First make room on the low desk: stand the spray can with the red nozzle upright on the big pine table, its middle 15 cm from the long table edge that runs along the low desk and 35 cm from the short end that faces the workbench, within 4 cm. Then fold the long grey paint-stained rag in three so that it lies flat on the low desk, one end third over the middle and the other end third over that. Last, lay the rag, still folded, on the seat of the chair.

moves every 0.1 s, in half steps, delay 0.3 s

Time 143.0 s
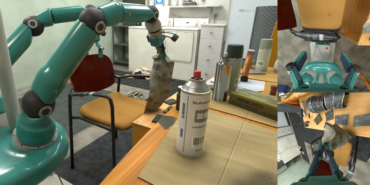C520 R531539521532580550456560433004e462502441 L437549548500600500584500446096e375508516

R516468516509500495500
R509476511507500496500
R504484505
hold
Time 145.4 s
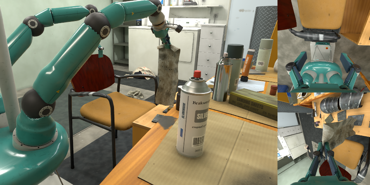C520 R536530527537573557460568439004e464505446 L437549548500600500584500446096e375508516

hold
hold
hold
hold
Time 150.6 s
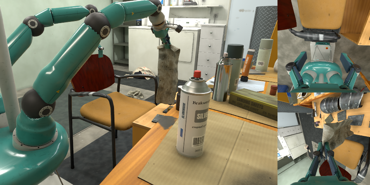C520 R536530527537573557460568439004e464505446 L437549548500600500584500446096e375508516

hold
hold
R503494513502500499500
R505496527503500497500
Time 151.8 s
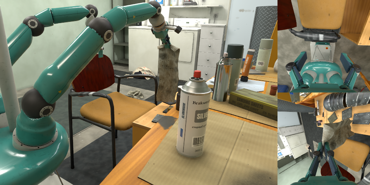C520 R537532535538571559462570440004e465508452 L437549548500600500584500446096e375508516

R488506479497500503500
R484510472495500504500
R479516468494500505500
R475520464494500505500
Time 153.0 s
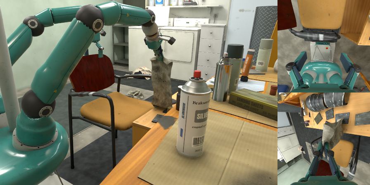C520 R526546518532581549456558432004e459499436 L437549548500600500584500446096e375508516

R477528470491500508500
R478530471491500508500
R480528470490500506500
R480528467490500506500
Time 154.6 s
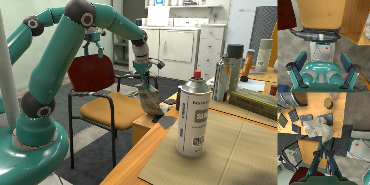C520 R509574492516596524448529420004e455495426 L437549548500600500584500446096e375508516

R481528471491500505500
R481530471492500506500
R480530470494500505500
R480528470493500504500
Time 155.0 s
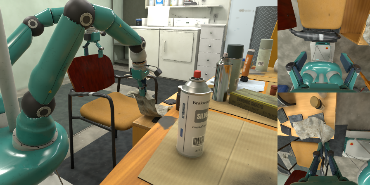C520 R505582486512598518447522418004e455495425 L437549548500600500584500446096e375508516

R483526473494500502500
R486522477495500504500
R489516483495500504500
R490510488
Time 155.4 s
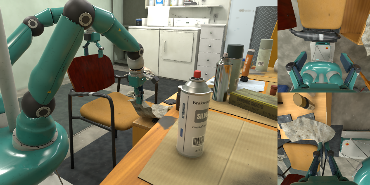C520 R501589479509599514446517417004e455495424 L437549548500600500584500446096e375508516

hold
hold
hold
hold
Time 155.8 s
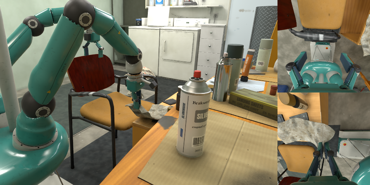C520 R499592477508599512446514417004e455495424 L437549548500600500584500446096e375508516

hold
R495502491
R490506482
R489506478
R489506478
R489506478
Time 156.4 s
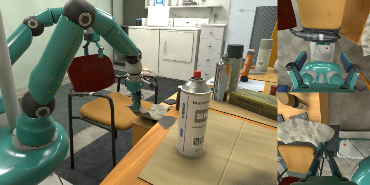C520 R498593476508599512446514417004e454495423 L437549548500600500584500446096e375508516

R492504478
R491502476
R491500479498500501500
R497496490
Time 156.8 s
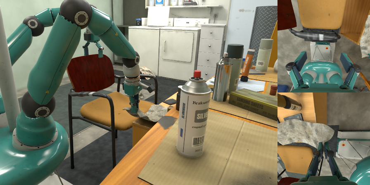C520 R496595471508599512446514417004e453494420 L437549548500600500584500446096e375508516

R503492503497500503500
R507490512494500502500
R511490517493500504500
R515490521494500505500
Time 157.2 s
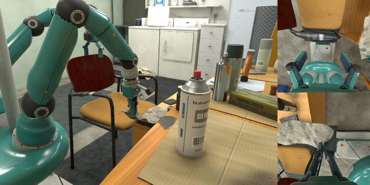C520 R495595468507599511446514417004e452494419 L437549548500600500584500446096e375508516

R516492526492500506500
R518494524490500506500
R519498523490500506500
R519500523490500506500
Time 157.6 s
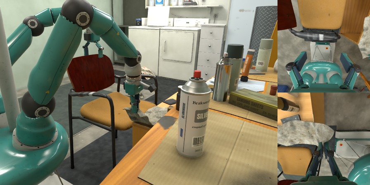C520 R498593472504600507446508416004e456496424 L437549548500600500584500446096e375508516

R518500524490500506500
R514500523491500505500
R511502519491500505500
R509502514494500505500
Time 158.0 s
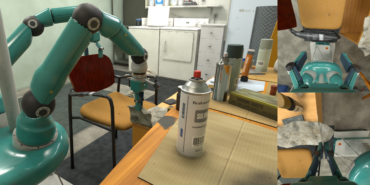C520 R502594477499600499446498416004e462500432 L437549548500600500584500446096e375508516

R505502509
R503500503498500501500
R500496500
hold
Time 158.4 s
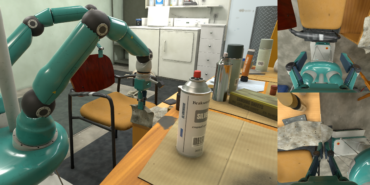C520 R504595481496600493446492416004e465504437 L437549548500600500584500446096e375508516

hold
hold
hold
hold
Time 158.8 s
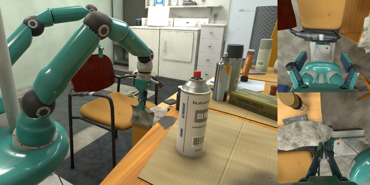C520 R504595482495600493446491416004e465504437 L437549548500600500584500446096e375508516

hold
R503498503498500501500
R506500508495500504500
R510504512493500504500
R511508517491500505500
R511510519490500506500
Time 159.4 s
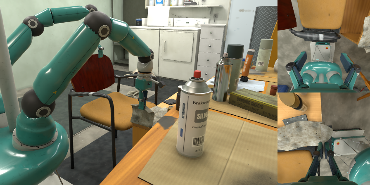C520 R505595482494599492446490417004e466505439 L437549548500600500584500446096e375508516

R512512521488500507500
R512516521486500509500
R512518521486500509500
R511520519486500509500
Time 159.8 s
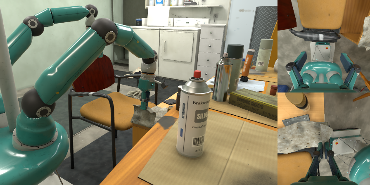C520 R508598487490598484447481418004e471511446 L437549548500600500584500446096e375508516

R510520518486500509500
R508522516486498509500
R507524515486498509500
R507522512488500507500
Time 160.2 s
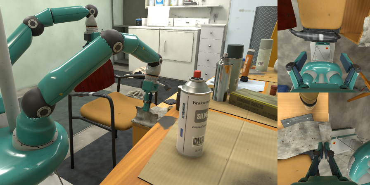C520 R510603491483595474448469420004e475522456 L437549548500600500584500446096e375508516

R506520510490500506500
R502516506491500505500
R500510503494500502500
R500502500
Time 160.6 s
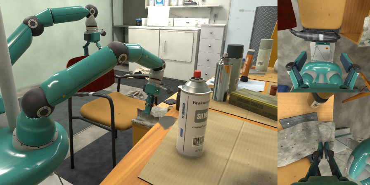C520 R512608494478591466451459423004e478533464 L437549548500600500584500446096e375508516

R500498500
hold
hold
R500494500500500500514
R501492502500500500524
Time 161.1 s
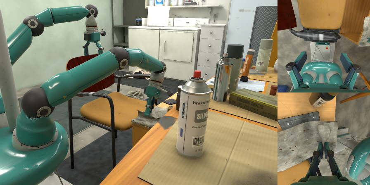C520 R512610495477590463451457424004e479536466 L437549548500600500584500446096e375508516

R503490503
R504490505500500500532
R504486507502500499500
R505480509506500498500
R505470512512500493500
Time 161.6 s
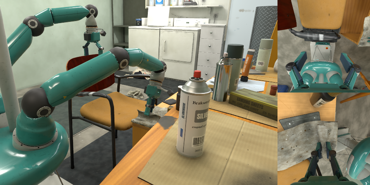C520 R513609495477590464451457424026e479537466 L437549548500600500584500446096e375508516

R507464515515500490500
R508462516515500490500
R508468516515500490500
R507474512512500493500
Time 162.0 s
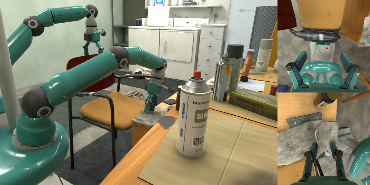C520 R514605498480593469450463422042e477532464 L437549548500600500584500446096e375508516

R504480507509500495500
R504488505
R501494502502500499500
hold
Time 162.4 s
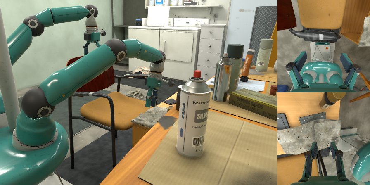C520 R516599501486597478448474419042e476527462 L437549548500600500584500446096e375508516

R499496498
hold
R502496506502500499500
R506498513505498496503
R509500521505498493500
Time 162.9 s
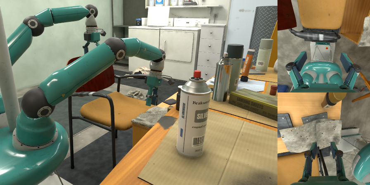C520 R516598501487597479448476418042e476527462 L437549548500600500584500446096e375508516

R512500527506498492496
R515502534508496491500
R518504537509494490491
R518506537509496490500
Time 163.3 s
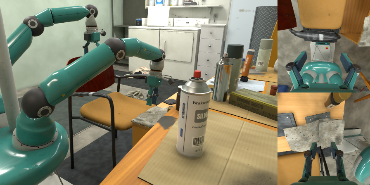C520 R518599505490598482448480417044e475528463 L437549548500600500584500446096e375508516

R518506537509496490500
R517508536508496491500
R517512536506496492500
R518516537506496492500
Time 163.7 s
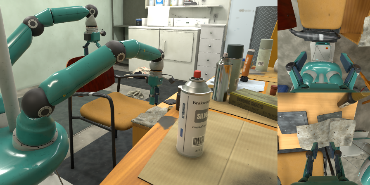C520 R521601513498599488449489415036e475532467 L437549548500600500584500446096e375508516

R519518539505496493500
R517520536505496493500
R513524528505496493500
R508524516
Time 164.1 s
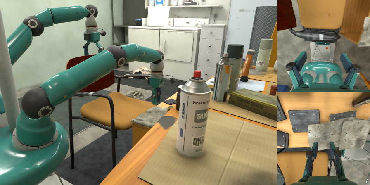C520 R525604521504600493451496413036e475540473 L437549548500600500584500446096e375508516

R505524506503500497500
R503520500
R500512500
R500508500
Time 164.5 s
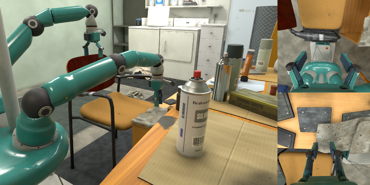C520 R528610526507600495453499412036e475546476 L437549548500600500584500446096e375508516

R500506497
R499504496
R499500498
hold
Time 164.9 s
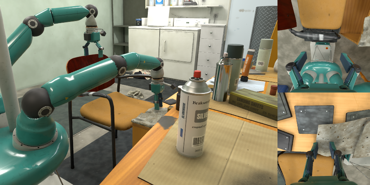C520 R528614526508600496453500412036e476546476 L437549548500600500584500446096e375508516

R500498500
hold
hold
hold
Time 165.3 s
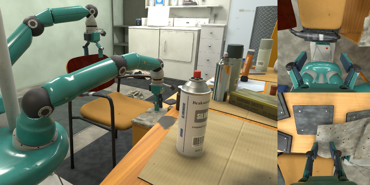C520 R528614526508600496453500412036e476546475 L437549548500600500584500446096e375508516

R499500498500500500494
R497500497
R498498494500500500490
R496498493
R498498494500500500492
R498500494
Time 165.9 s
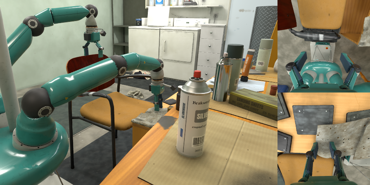C520 R528615526508600496453500412033e476545475 L437549548500600500584500446096e375508516

R496500495
hold
hold
hold
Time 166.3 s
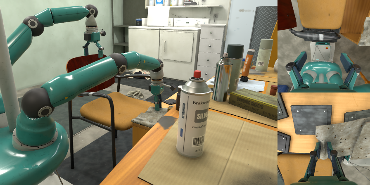C520 R527615525508600496453500412019e476543474 L437549548500600500584500446096e375508516

R499500496500500500496
R496500493500500500491
R496500493
R498500491498500501491
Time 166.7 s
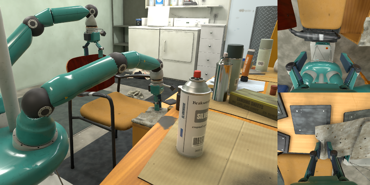C520 R527615525508600497453501412019e476543473 L437549548500600500584500446096e375508516

R498498491500500500496
hold
R498498494
hold
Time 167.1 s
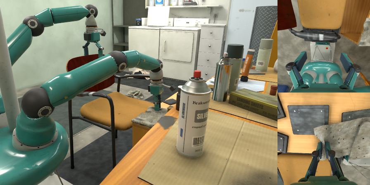C520 R527615523508600497453501412010e476540472 L437549548500600500584500446096e375508516

hold
hold
R499498498
hold
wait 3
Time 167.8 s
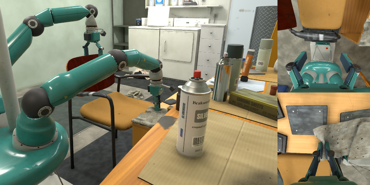C520 R526615523508600497453501412006e476539471 L437549548500600500584500446096e375508516

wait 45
R500490497
R500484497
R500474497
R499466498503500500500
R496462495
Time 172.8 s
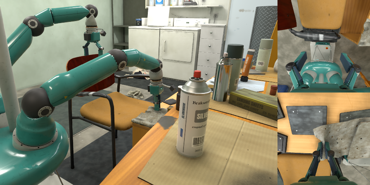C520 R526613522508600496453500412006e476539471 L437549548500600500584500446096e375508516

R494462492504500502500
R494462490506500501500
R493464485506500501500
R492464481507502499500
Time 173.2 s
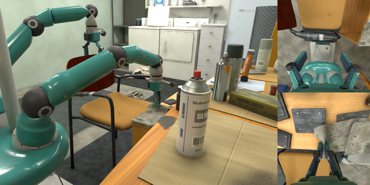C520 R526607522507600499453502412006e475534469 L437549548500600500584500446096e375508516

R491466476508502501500
R488470473508502501500
R486478470508502501500
R484482469509502498500
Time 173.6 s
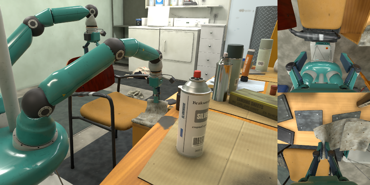C520 R524600518507600504452507412006e474525462 L437549548500600500584500446096e375508516

R483484467509500498500
R482486466510500499500
R483488464510502499500
R482490466509502498500
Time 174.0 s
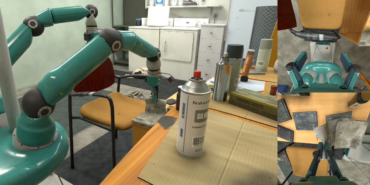C520 R521596511509599510452513413006e472516453 L437549548500600500584500446096e375508516

R482494469509500498500
R482502469507500496500
R480508467507500496500
R482510469507500496500
